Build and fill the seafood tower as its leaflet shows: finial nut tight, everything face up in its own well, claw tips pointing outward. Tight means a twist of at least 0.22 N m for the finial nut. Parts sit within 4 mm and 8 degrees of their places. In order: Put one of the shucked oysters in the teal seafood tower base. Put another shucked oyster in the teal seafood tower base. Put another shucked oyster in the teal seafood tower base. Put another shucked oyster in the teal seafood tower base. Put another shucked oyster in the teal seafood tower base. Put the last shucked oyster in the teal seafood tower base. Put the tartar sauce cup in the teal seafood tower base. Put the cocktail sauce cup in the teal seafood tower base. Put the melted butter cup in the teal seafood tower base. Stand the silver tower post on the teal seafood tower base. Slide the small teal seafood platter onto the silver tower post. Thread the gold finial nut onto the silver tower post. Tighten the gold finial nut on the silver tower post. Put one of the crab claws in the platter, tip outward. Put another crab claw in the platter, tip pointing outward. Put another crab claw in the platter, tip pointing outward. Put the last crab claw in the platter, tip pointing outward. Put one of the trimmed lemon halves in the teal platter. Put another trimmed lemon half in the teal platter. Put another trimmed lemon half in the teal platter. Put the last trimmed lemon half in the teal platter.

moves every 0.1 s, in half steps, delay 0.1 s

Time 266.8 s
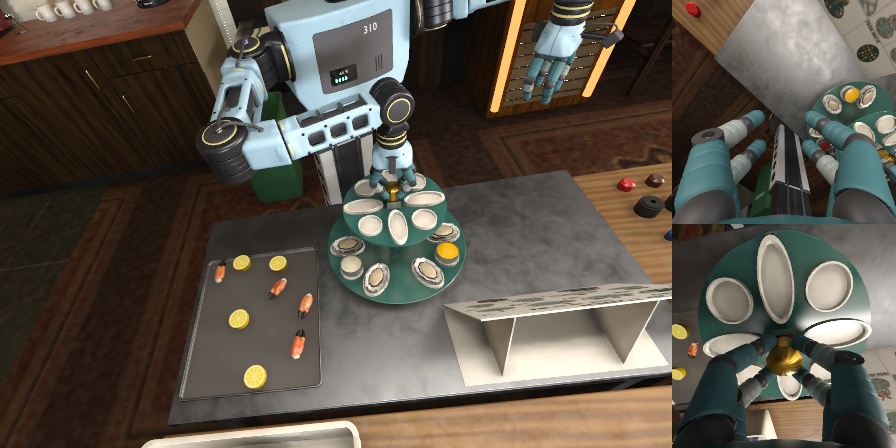C550 R513640386501600500599499489014t519486630i519516630m481515630r481485630e438588370 L593606415498600503435501424040t518529631i519472632m481472631r481529631e616573484

R498498503500504500500t499514494i500477489m500478489r500524488
R498500503500516500500i500477488m500477488
R498502503500534500500t498515493i500476488r500525487
R498502503500554500500m500476488
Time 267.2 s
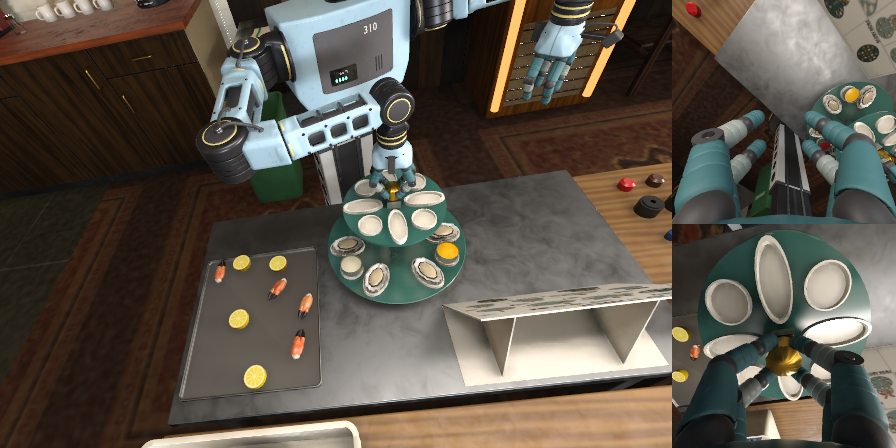C550 R513641387501600500598499482012t520486630i519515630m481514630r481485630e438588370 L593606415498600503435501424040t518529631i519472632m481472631r481529631e616573484

R499502502500572500500i500475487m500476487r500526486
R499502502500586500500t499517492i500472485m500473485r500529484
R499502502500594500500t499519491i500470483m500471483r500531482
R499502502500600500500
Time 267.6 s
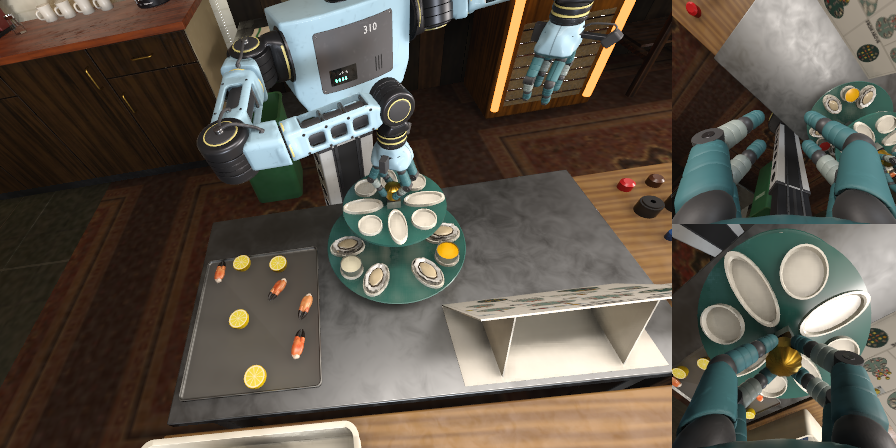C550 R513641386501600499584499446012t520487630i519515630m481514630r481486630e438588370 L593606415498600503435501424040t518529631i519472632m481472631r481529631e616573484

R499502502501602498500
R498502503500602497500t498518491i501471483m501471483r501531482
R498502503498602499500
R498502503500602500500
